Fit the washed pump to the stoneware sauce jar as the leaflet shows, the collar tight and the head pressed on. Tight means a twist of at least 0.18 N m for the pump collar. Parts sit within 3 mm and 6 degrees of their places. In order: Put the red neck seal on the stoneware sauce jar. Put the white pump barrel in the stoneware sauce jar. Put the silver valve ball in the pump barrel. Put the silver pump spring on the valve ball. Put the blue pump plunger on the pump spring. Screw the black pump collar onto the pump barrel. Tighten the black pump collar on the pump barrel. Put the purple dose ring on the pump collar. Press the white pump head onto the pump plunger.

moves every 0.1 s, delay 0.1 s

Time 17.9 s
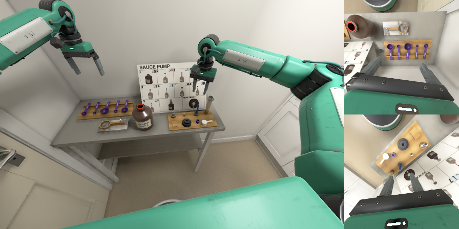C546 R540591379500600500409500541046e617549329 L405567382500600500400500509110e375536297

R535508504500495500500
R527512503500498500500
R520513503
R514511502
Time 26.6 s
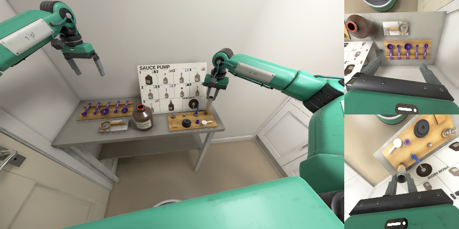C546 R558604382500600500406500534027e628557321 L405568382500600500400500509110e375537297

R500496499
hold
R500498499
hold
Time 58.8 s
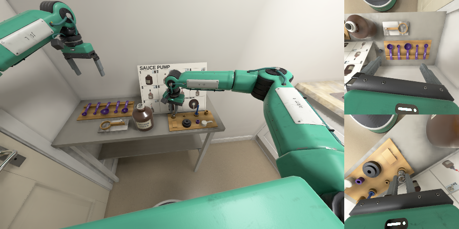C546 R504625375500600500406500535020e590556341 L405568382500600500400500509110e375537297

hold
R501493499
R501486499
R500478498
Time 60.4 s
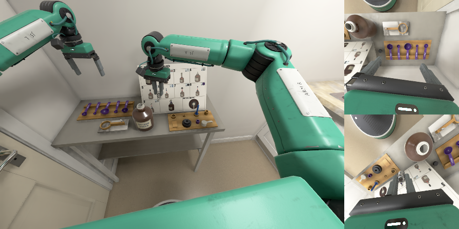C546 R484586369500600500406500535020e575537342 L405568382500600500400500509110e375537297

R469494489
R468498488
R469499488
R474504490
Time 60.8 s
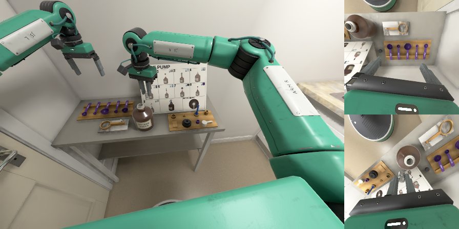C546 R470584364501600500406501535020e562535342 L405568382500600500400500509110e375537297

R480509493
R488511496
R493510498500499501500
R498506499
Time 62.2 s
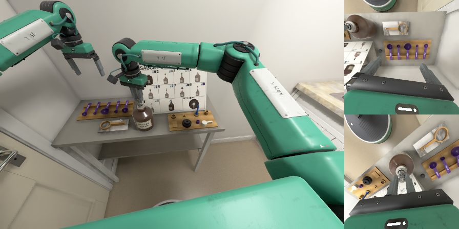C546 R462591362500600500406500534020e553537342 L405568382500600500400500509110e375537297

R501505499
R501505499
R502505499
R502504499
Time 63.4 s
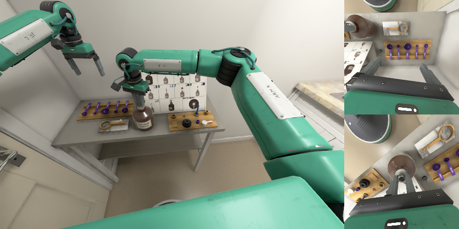C546 R462598362500600500406500534020e553541343 L405568382500600500400500509110e375537297

hold
hold
hold
R502499499
hold
hold
hold
R501499499500501500508
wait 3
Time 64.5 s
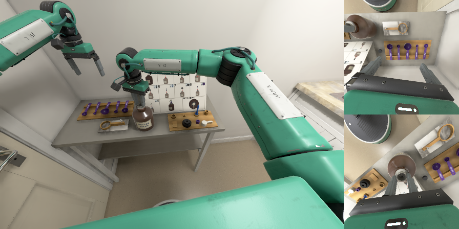C546 R462598362500600500406500535028e554541343 L405568382500600500400500509110e375537297

hold
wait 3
R505493499
R510488500
R519489503
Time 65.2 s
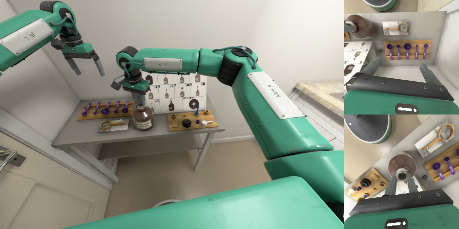C546 R463596362500600500406500534028e554541343 L405568382500600500400500509110e375537297

R528494506
R537498508
R543501510
R544503510
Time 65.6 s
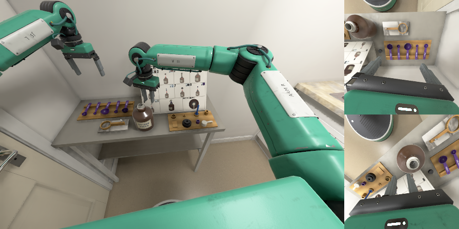C546 R474594365500600500406500535028e565540343 L405568382500600500400500509110e375537297

R544504510
R543505509e536503495
R543505508
R543504508
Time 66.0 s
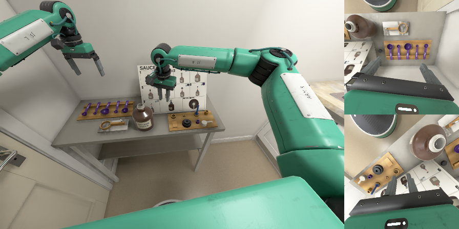C546 R492596369500600500406500535028e582541342 L405568382500600500400500509110e375537297

R544504509
R544505508
R546505507
R545504508
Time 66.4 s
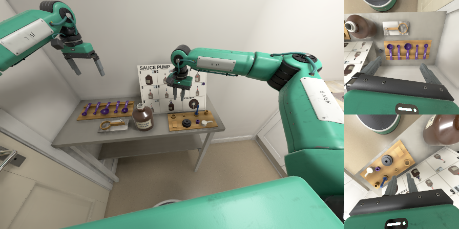C546 R511599373500600500406500535028e598544338 L405568382500600500400500509110e375537297

R543504509e529504487
R541507509e526503487
R537510508
R530517505
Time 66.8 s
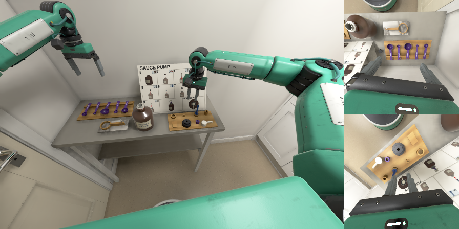C546 R532602378500600500406500534028e612546331 L405568382500600500400500509110e375537297

R522523503
R515521501
R510515500
R504508499
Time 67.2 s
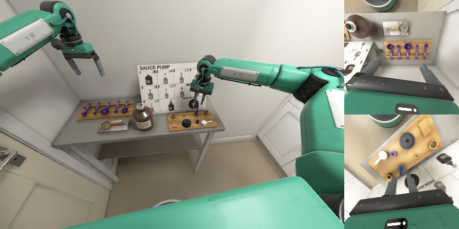C546 R541610379500600500406500534028e618550328 L405568382500600500400500509110e375537297

hold
hold
hold
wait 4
R499502499
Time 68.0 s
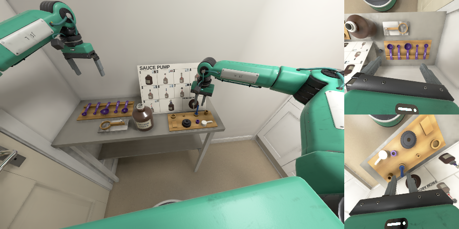C546 R542612379500600500406500535028e619551327 L405568382500600500400500509110e375537297

R499505499
R500508499
R500509499
R500510499
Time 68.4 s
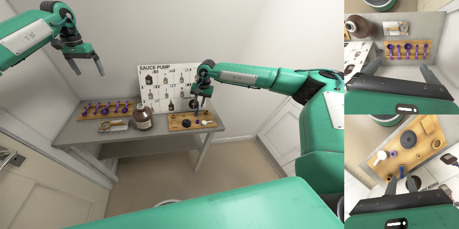C546 R541615380500600500406500535028e619552328 L405568382500600500400500509110e375537297

R500510499
R500509499
R500506500
hold
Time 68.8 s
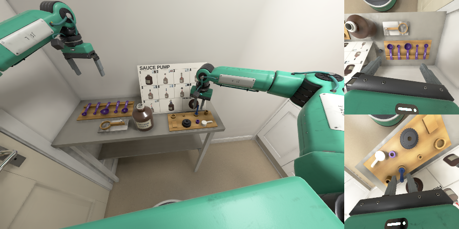C546 R541620380500600500406500535028e619554328 L405568382500600500400500509110e375537297

R499500499
R499500499500500500494
R500499499
R500499499500500500494
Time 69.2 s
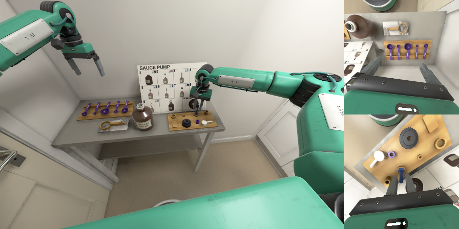C546 R541620380500600500406500535022e619555328 L405568382500600500400500509110e375537297

hold
R500499498500500500494
hold
R500499499500500500497
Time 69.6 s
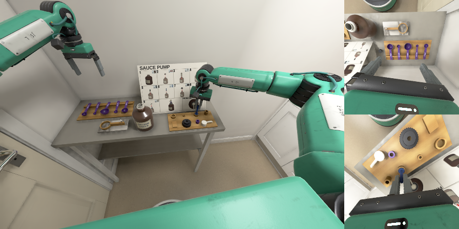C546 R541620380500600500406500535010e619555328 L405568382500600500400500509110e375537297

hold
hold
hold
R500498499501500500497
R500496499
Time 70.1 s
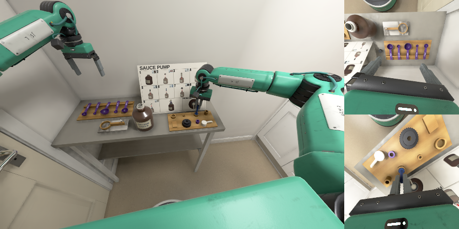C546 R541620380500600500406500535009e618555328 L405568382500600500400500509110e375537297

R500494499500500500500
R500494499
R500494499
R500494499
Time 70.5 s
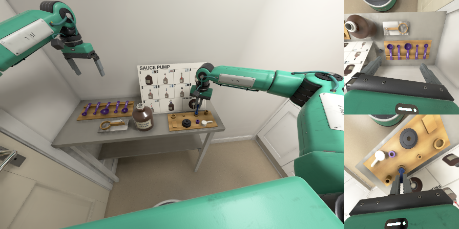C546 R541619380500600500406500534009e619554328 L405568382500600500400500509110e375537297

R500494499
R500494499
R500495499
hold
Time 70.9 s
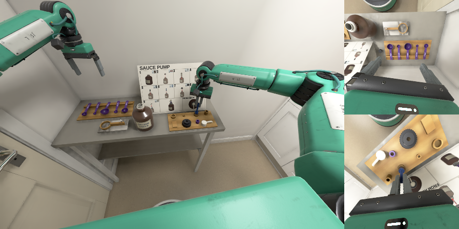C546 R541616380500600500406500534009e619553328 L405568382500600500400500509110e375537297

hold
hold
R500493499
R500485499
R498476498e497489501
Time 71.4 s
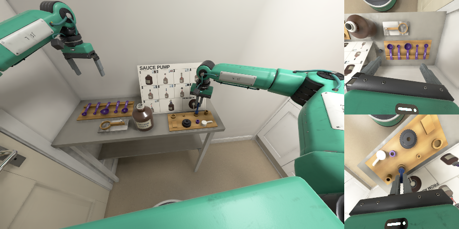C546 R541616380500600500406500534009e619553328 L405568382500600500400500509110e375537297

R493472497e493485503
R482472496
R472476494
R467478492
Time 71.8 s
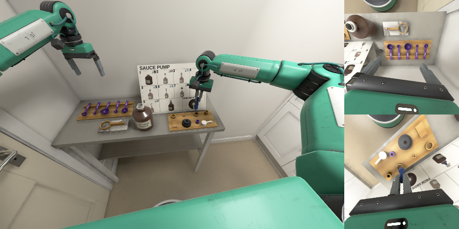C546 R537604379500600500406500534009e616547329 L405568382500600500400500509110e375537297

R465478491
R466479491
R466479491
R466479491
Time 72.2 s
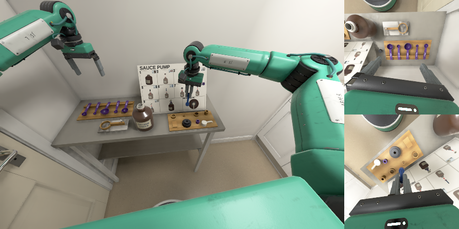C546 R522595376500600500406500535009e606543334 L405568382500600500400500509110e375537297

R466479491
R466479491e470487508
R466479491e468486507
R465479491
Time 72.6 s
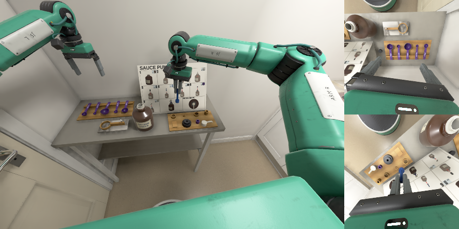C546 R507586373500600500406500535009e594537338 L405568382500600500400500509110e375537297

R464480491
R464483491
R464488490
R463493489
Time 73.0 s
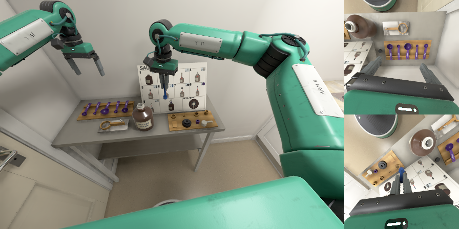C546 R492578369500600500406500535009e580532340 L405568382500600500400500509110e375537297

R462496489
R461498489
R461499489e462497499
R467502491
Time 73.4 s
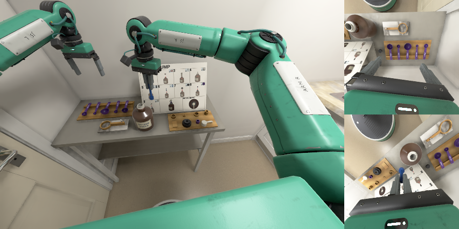C546 R474576365500600500406500535009e564531341 L405568382500600500400500509110e375537297

R476505493
R485509495
R492511497
R497507498
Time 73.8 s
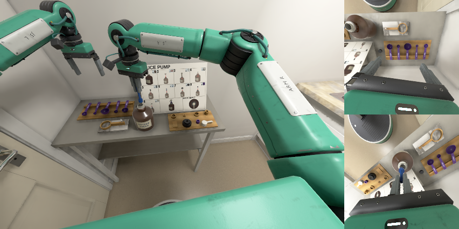C546 R463579362500600500406500535009e553531341 L405568382500600500400500509110e376537297

hold
hold
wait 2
R502499500
R503499500
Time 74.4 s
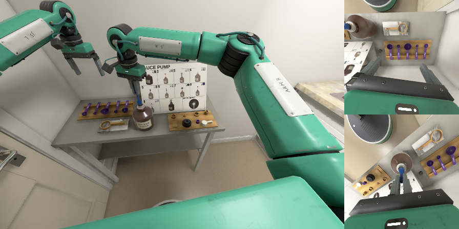C546 R461581362500600500406500534009e552532341 L405568382500600500400500509110e375537297

hold
hold
hold
R501501498
R502503498
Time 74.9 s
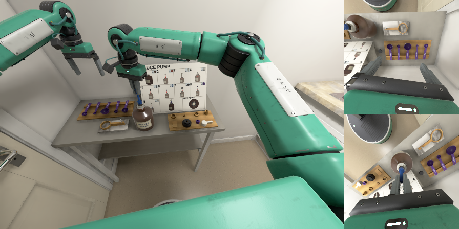C546 R462581362500600500406500534009e553532341 L405568382500600500400500509110e375537297

R502504499
R502504499
R501504499
R501504499
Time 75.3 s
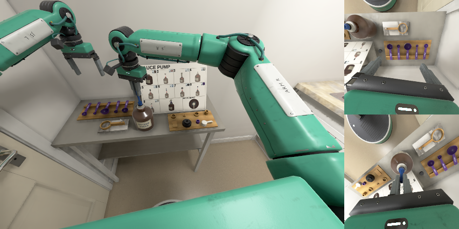C546 R462583362500600500406500535009e553533341 L405568382500600500400500509110e375537297

R501505499
R501505499
R501505499
R502505499
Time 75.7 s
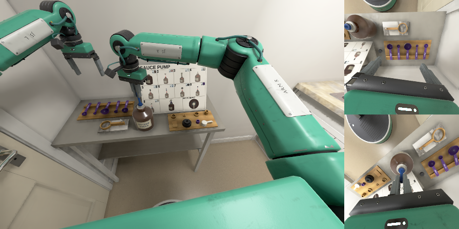C546 R462585362500600500406500534009e553534342 L405568382500600500400500509110e375537297

R502505499
R501504499
R501504499
R501505499
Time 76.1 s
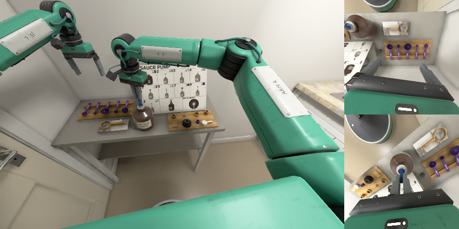C546 R462588362500600500406500534009e553535342 L405568382500600500400500509110e375537297

R501505499
R501504500
R501503500
R501502499
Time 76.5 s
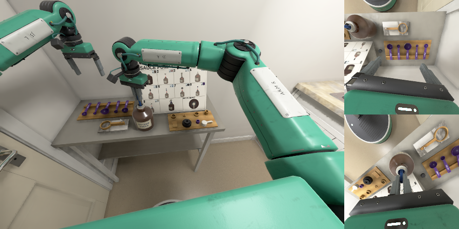C546 R462590362500600500406500534009e553537342 L405568382500600500400500509110e375537297

R502501499
R501499499
hold
hold
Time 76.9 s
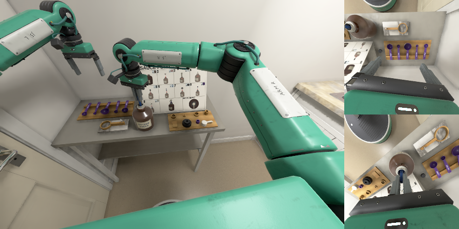C546 R462591362500600500406500535009e553537342 L405568382500600500400500509110e375537297

R502499499
hold
hold
R501499499500500500521
hold
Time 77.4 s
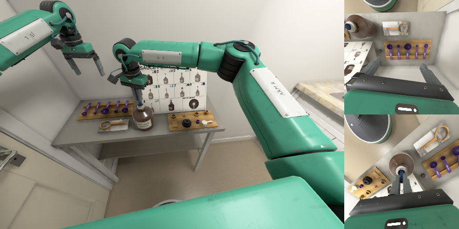C546 R462591362500600500406500534009e553537342 L405568382500600500400500509110e375537297

hold
hold
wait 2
R502491499500499500507
R502483499500499500520
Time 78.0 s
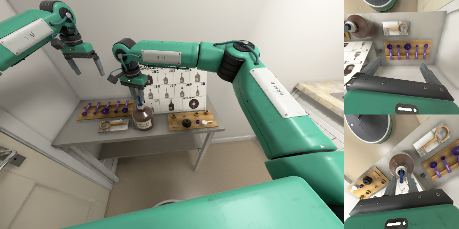C546 R462591362500600500406500534030e553537342 L405568382500600500400500509110e375537297

R504477499
R509476498
R521483499500495500500
R534493500500490500500
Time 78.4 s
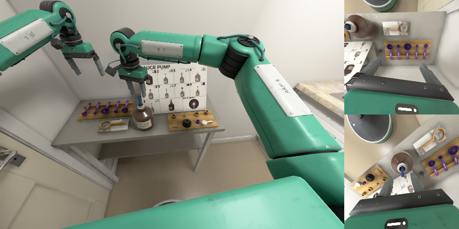C546 R463582362500600500406500534050e554533341 L405568382500600500400500509110e375537297

R542499501500488501500
R544502500500488501500
R543505500500488500500
R542508500500488499507
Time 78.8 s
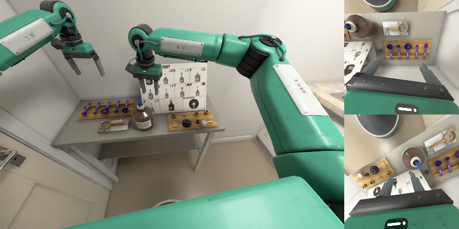C546 R479581363499600500402499518050e571534342 L405568382500600500400500509110e375537297

R539514499500489499500e536509496
R537521497500489500505
R536524497499489500500
R536525498499489499505
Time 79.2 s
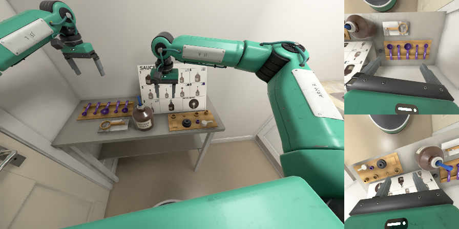C546 R496587362499600501400499500062e587538340 L405568382500600500400500509110e375537297

R535526497500489499500
R534527495500489500505
R534527495500489500500
R532527496500489500500
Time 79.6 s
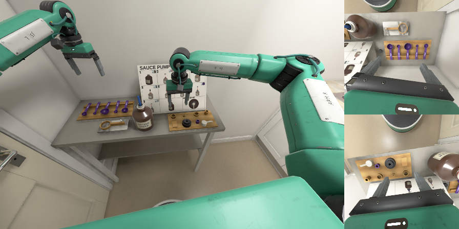C546 R512599361500600500401500483072e602546336 L405568382500600500400500509110e375537297

R526530497500491500500e521514491
R518534499500493500500
R509534500500496500500
R503532499500497500503
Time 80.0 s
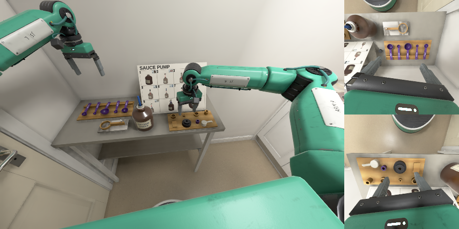C546 R523613361499600500405499469072e612552332 L405568382500600500400500509110e375537297

R501525499
R501517499500498500500
R501508499
hold
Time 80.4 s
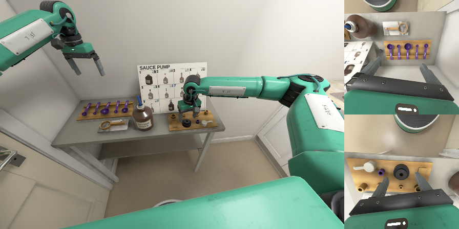C546 R524625361499600500406499465075e612558332 L405568382500600500400500509110e375537297

hold
R500499499
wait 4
R499499499
hold
hold
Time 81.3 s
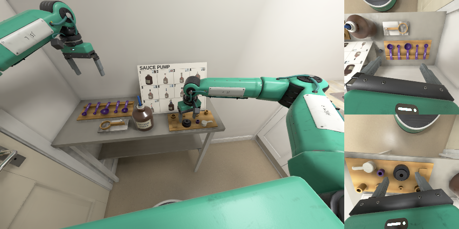C546 R524625361499600500406499465075e612558332 L405568382500600500400500509110e375537297

R500500499
hold
hold
R500502498
